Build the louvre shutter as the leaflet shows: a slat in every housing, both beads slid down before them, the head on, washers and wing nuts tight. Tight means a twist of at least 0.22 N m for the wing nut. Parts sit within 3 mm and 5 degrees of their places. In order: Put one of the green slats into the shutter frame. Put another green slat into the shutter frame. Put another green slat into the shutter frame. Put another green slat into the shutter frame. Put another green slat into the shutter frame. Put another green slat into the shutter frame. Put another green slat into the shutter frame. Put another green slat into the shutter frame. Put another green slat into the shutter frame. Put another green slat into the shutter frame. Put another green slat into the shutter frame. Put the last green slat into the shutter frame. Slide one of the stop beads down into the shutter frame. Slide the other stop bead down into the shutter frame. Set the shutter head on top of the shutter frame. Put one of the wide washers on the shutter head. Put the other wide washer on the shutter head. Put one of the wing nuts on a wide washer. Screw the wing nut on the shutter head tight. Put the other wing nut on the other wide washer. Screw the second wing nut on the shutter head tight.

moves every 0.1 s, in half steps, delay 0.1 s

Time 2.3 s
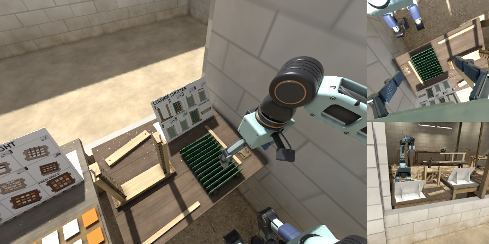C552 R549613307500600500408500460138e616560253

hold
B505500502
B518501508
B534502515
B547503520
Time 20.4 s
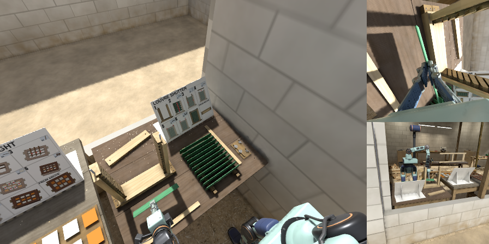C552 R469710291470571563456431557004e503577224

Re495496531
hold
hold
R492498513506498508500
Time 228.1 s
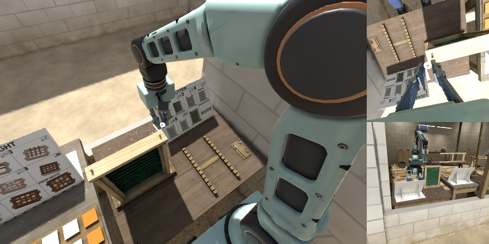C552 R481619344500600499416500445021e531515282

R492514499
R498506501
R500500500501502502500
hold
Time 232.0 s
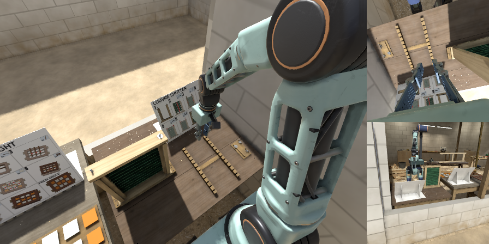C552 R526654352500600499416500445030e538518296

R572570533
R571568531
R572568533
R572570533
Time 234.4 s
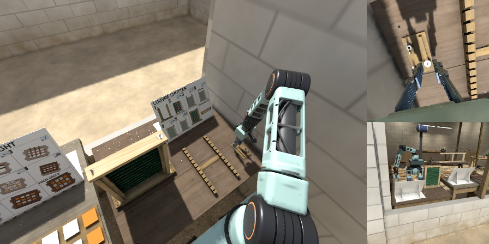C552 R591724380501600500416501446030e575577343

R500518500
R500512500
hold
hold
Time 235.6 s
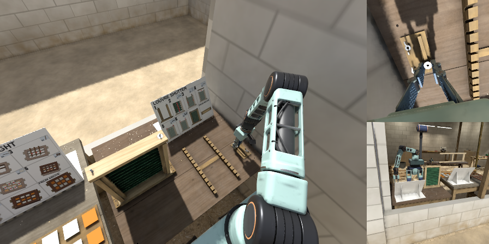C552 R591726381501600500416501446021e575579343

R500464500
R500478500
hold
R500500500
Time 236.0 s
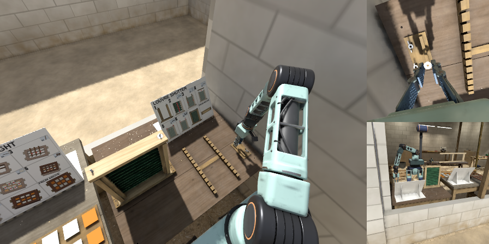C552 R591719381501600500416501446021e575573341

hold
R496496498
R475480486
R451462471
R433446459497500500500
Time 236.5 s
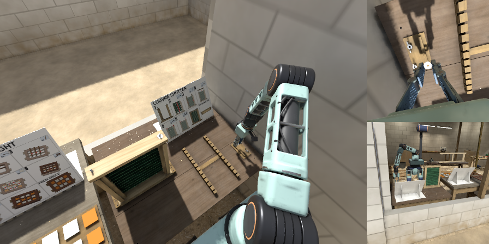C552 R587717379500600501416501446021e571567340

R428442455
R424438453494500499500
R422438452
R424440453
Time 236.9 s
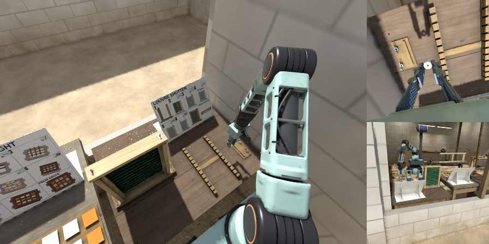C552 R573705370501600499416500446021e562556337

R422440454496500501500
R421438453
R421440453494500499500
R421440453
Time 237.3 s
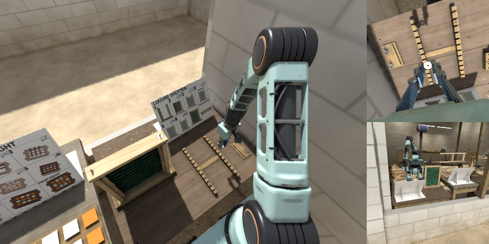C552 R556692361501600498416500446021e549542328

R422442454
R419440454497500500500
R420440456496500501500
R420442456
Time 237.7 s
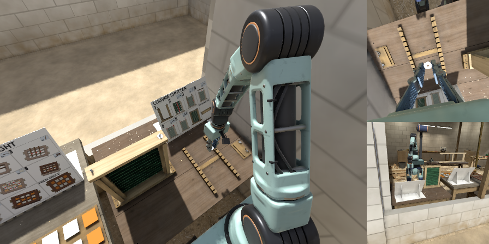C552 R538679351502600496416499446021e536531315

R418442455
R419442457497500500500
R419442457
R420444458
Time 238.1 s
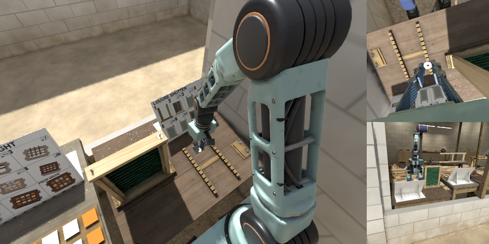C552 R520666341502600495416499446021e530522300

R417444458
R415446459
R415446459497500500500
R414446457
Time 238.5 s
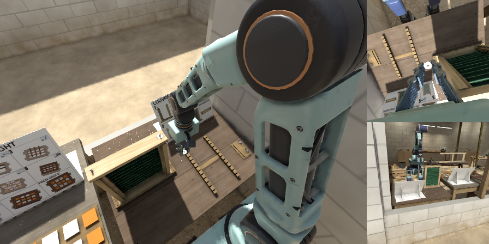C552 R501654333502600494416498446021e528517287

R411446460
R412448461
R409450461500500503500
R409452464
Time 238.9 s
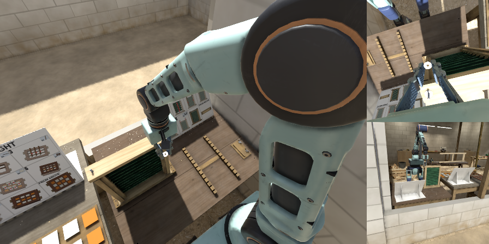C552 R482642324502600493416498446021e526515280

R407454465
R404458467501500502500
R402462468
R402462471504500502500
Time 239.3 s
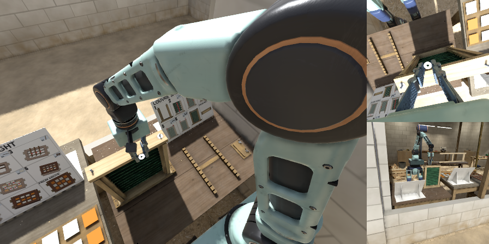C552 R462632317502600494416498446021e522516278

R402464471504500502500
R399462470504500502500
R401464474504500502500
R404466474504500502500
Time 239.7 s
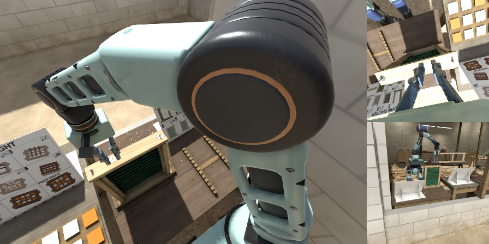C552 R440623311502600496416499446021e512520278

R415474476502500503500
R443494484502500503500
R473514492
R493514500
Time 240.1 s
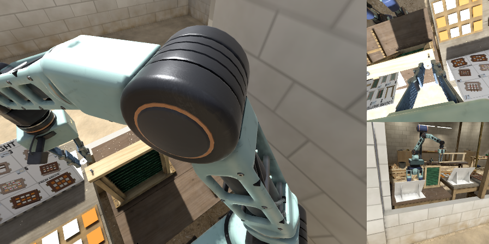C552 R423618306501600499416500446021e502526278

R500506500
hold
R500500500
R500504500
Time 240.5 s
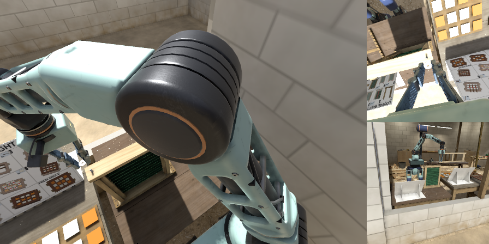C552 R422620306500600499416499446021e501526278

R503522498
R507540495503498500500
R507548495
R505542497
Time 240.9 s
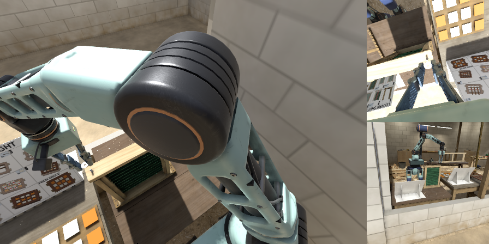C552 R422625306500600500416500445021e500527278

R503534498
R502522499
R499512498
R500504500
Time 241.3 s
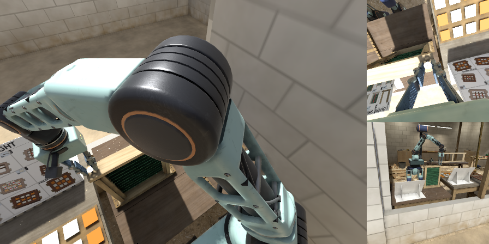C552 R423632305500600500416500445021e499528278

hold
hold
R500506500
R500512500
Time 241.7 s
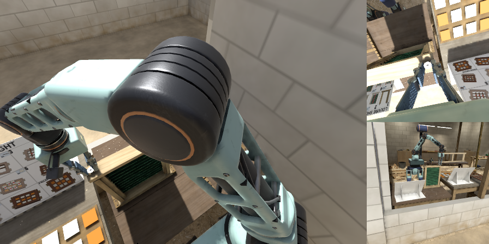C552 R423633305500600500416500445021e499528278

R500514500
R500510500500500500514
R500504500500500500508
hold
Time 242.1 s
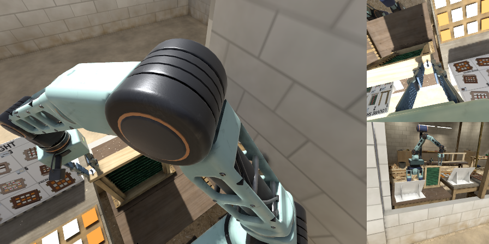C552 R423635305500600500416500445028e498529279

hold
hold
hold
R510472500500500500495
R527444503499500498500
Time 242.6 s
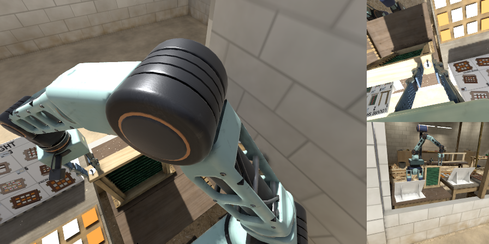C552 R423634305500600500416500445028e498529279

R560450509494500499500
R591478515491500497500
R605504525492500496500
R601520530495500496500
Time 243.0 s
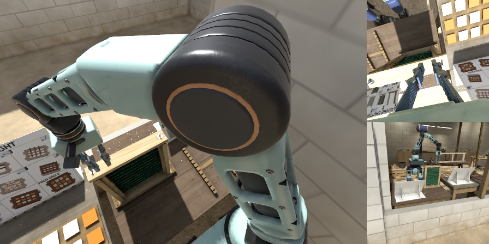C552 R438626307501600496416498445024e509522278

R598534532
R597540535
R596542536499500498500
R594542537
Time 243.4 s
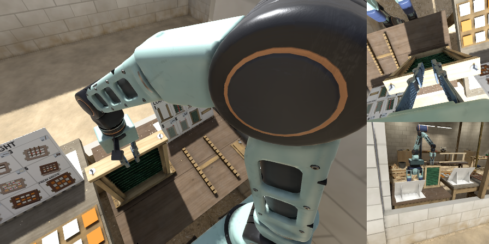C552 R460634314502600494416498445024e519517278

R592544538
R594544537
R591546536
R591546536
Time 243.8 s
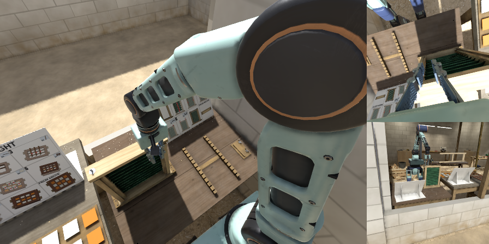C552 R480644321501600493416498446024e525516280

R592548538
R591548539502500499500
R590548538
R590548538
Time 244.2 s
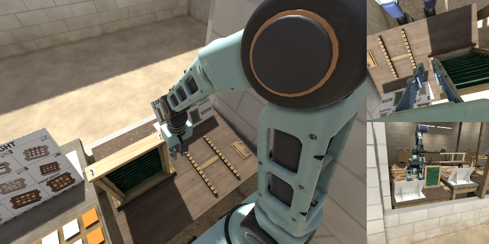C552 R500654329501600494416498445024e528517286

R590548538502500499500e503514542
R588550539503500500500
R588550539
R590548538
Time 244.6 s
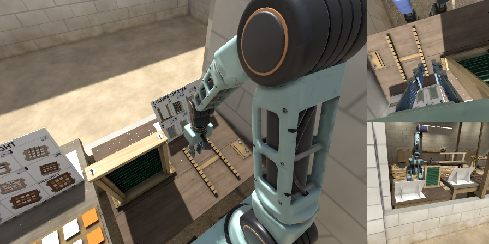C552 R520665337501600495416498446024e530520296

R588550539503500498500
R588550539504500499500
R588550539
R589550540
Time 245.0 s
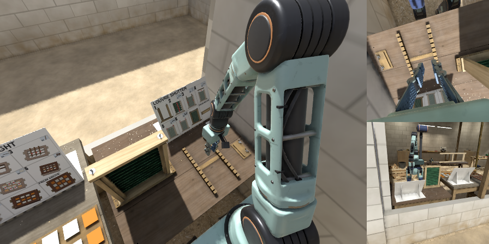C552 R539676345501600496416499446024e537526309

R589552540
R588550539503500500500
R588550539
R588548539504500499500
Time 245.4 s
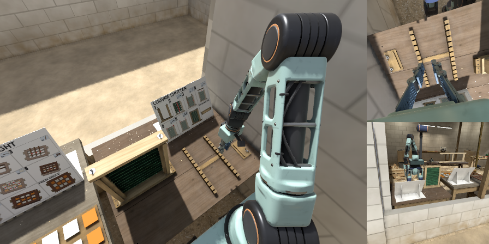C552 R562689354501600497416499445024e554538324

R588550539
R588550539
R588550539503502500500
R588550539
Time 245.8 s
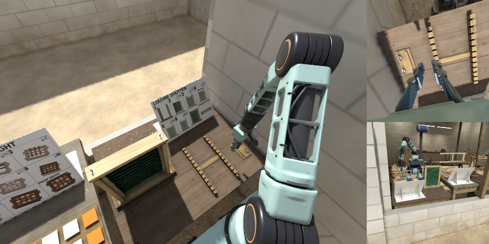C552 R579698361501600498416499445024e564546330

R589550540504500499500
R589552540
R581554536
R573558532
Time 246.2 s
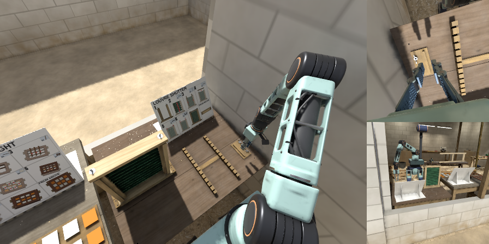C552 R598710369500600499416500446024e579560334

R546558521504500499500
R521554510
R504532502
hold
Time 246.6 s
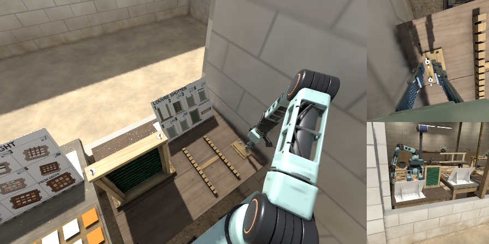C552 R607722373500600500416500445024e588573336

hold
hold
R500508500
R501518502
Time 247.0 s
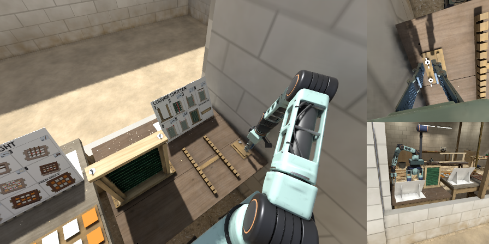C552 R607722373500600501416501445024e588574337

R500528503
R498530501
R500524500
R500516500
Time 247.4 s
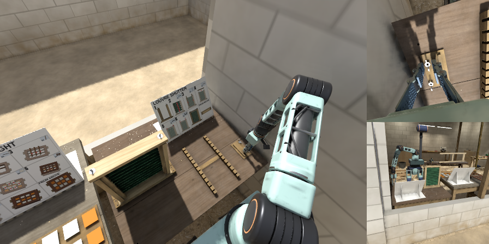C552 R607728373500600501416501445024e588579338

hold
hold
R500500500500500500476
hold
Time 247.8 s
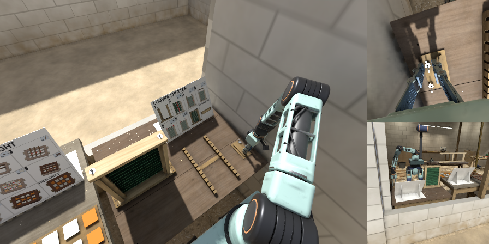C552 R607729373501600501416501445024e588581338

hold
hold
hold
hold
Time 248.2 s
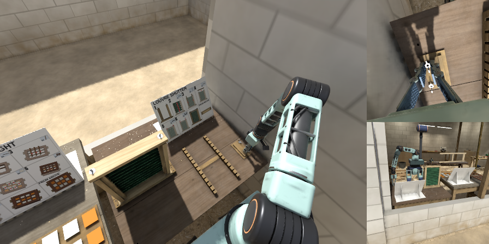C552 R607729373500600501416501445014e588581338

R500496500
R500482500
R500466500
R500460500
R500464500
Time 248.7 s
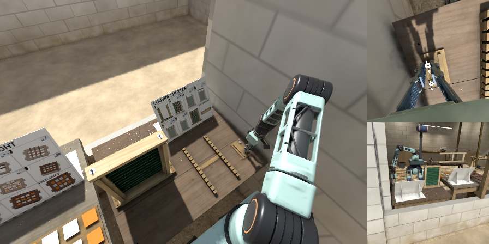C552 R607725373501600501416501446014e588578337

R500478500
hold
hold
hold
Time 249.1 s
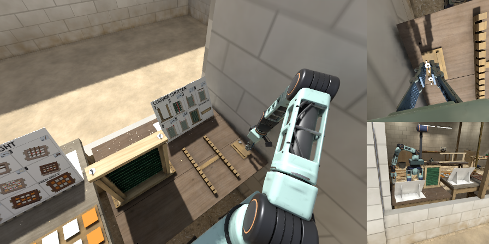C552 R607720373500600501416501446014e588573336

hold
R476480497
R449458494
R432446494
R428444494
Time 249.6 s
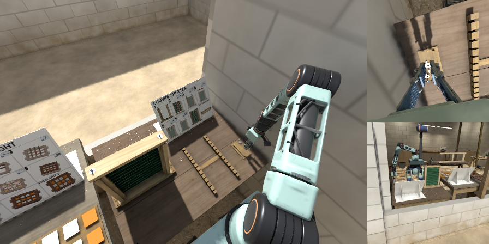C552 R602716373500600501416501446014e584568336

R425440491
R423438490
R420436490
R419436488497500502500
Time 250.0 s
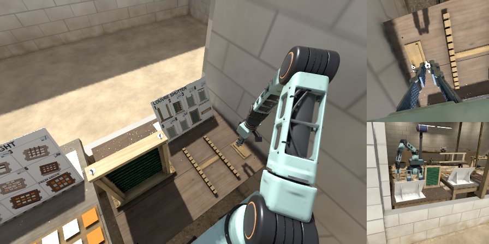C552 R585703371501600502416502446014e571555334

R418434487e432444472
R419436488e431448468
R418436487e439450462
R418436484e444450458
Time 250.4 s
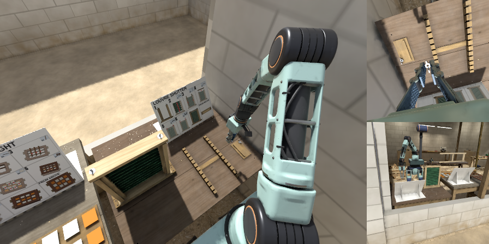C552 R567689369500600501416500446014e557542328

R420436483e449454455
R421436484e454458452
R420436483e456460448
R420436480e461462447
